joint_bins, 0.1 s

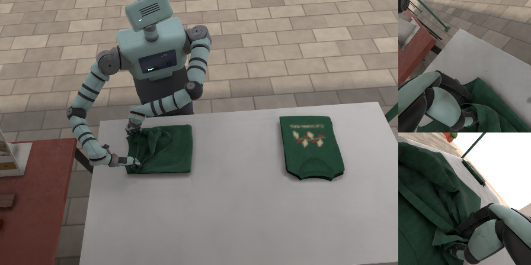R joints 36 57 -22 87 125 -79 -39, 514 -267 35, 5 20 -98, 27 94 20, 25, tips 13 21 104, 19 57 106, 4 59 106. L joints 97 0 -86 76 107 -65 7, 327 -215 36, 7 25 -97, 26 93 26, 23, tips 13 -21 105, 19 -57 106, 3 -57 105. Torso joints 214. Base. Camera 1130 -75 1284, -48 12 -87, 31 95 -4

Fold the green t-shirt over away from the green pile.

131 131 124 130 124 126 135 147 128 129 128 128 129 128 128 128 128 123 131 130 132 123 135 124 147 128 128 128 128 128 128 128 127 129 128 128 128 128
